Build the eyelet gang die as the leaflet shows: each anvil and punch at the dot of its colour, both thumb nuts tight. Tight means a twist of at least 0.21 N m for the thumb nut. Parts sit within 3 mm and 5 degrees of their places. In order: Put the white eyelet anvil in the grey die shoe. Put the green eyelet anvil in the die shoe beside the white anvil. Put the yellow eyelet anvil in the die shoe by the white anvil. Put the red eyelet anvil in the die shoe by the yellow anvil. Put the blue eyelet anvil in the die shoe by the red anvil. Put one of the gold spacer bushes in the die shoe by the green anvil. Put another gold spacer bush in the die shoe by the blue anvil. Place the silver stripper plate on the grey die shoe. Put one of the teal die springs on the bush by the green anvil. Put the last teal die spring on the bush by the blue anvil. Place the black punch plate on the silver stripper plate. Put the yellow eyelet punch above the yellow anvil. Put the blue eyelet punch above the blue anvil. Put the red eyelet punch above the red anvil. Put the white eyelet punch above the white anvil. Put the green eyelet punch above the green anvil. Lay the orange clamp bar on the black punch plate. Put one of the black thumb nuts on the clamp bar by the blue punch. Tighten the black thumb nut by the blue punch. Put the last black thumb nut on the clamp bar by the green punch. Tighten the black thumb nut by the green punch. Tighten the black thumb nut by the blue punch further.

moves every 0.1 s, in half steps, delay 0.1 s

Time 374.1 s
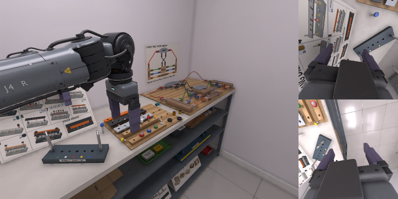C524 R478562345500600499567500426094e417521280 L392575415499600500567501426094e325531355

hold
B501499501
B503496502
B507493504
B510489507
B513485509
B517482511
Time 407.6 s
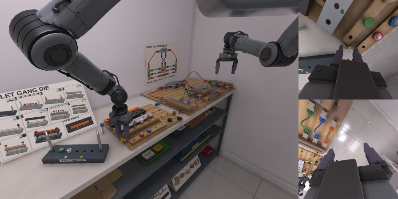C524 R623562491500600499600500493094e625521401 L463614395499600500594501467032e443503334

L498524502
L500524500
L502520500
L502516500
L500510500
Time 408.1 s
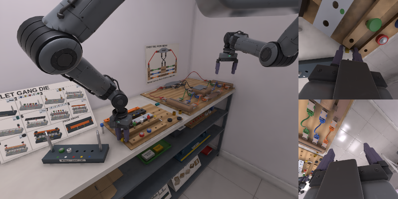C524 R623562491500600499600500493094e625521401 L463620396499600500595501467032e445506335

L500506500
hold
hold
hold
L500498502500500500493
hold
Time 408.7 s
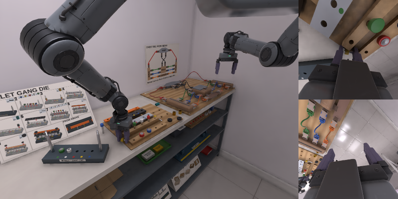C524 R623562491500600499600500493094e625521401 L463621396499600500595501467032e445507335

L498500500
L498500500500500500504
L500500500500500500493
hold
hold
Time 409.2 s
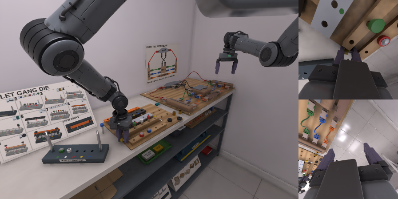C524 R623562491500600499600500493094e625521401 L463621396499600500595501467026e445507335

L500500500500500500504
hold
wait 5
L498480498
L498458496
L492434497500498500500
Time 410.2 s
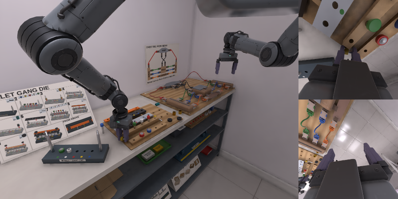C524 R624562491500600499600500493094e625521401 L462618396499600500595501467025e444506335

L488422497500492500500
L475442494498482500500
L467472491498472500500
L465490491500468498500
L463496491500468500500
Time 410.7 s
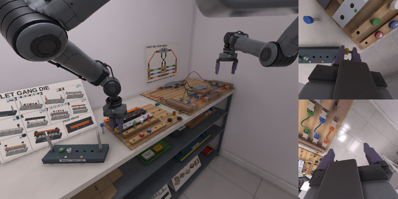C524 R623562491500600499600500493094e625521401 L456604394499600500599501483025e440498331

L463498493500468500500
L463498495500466500500
L463496493500468500500
L463496491500468500500
L463498489500468502500
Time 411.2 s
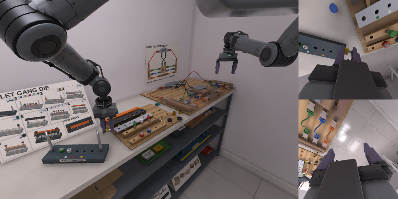C524 R623562491500600499600500493094e625521401 L446603392500600500599500514025e442497327

L463498491500468502500
L463500491500468500500
L463500491500468500500
L465500491500468500500
L467498491500468500500
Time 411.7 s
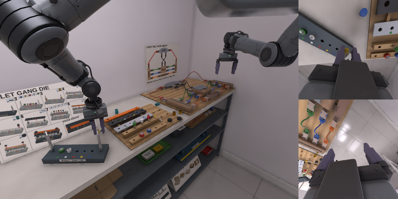C524 R623562491500600499600500493094e625521401 L436603390500600500590501544025e444498324

L469500487500468500500
L474500482500468500500
L480502480500468500500
L484502477500468502500
L486502475500468502500
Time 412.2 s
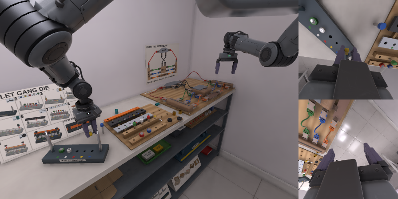C524 R623562491500600499600500493094e625521401 L429603385500600500572500569025e446499322

L486502475500468500500
L486504475500468500500
L486502475500468500500
L486502475500468500500
L486502475500468500500
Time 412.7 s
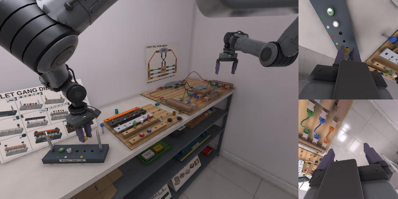C524 R623562491500600499600500493094e625521401 L425604378500600500548500588025e451501317

L486504477500468500500e507502491
L484504477500468500500
L482502476500468500500
L485502473500468500500
L484506475500468500500
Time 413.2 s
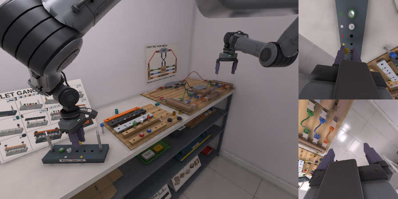C524 R623562491500600499600500493094e625522401 L421605372500600500518500598025e454502314

L484516477498470500500
L489534487500480500500
L497550494500492500500
L502546498
L500532500
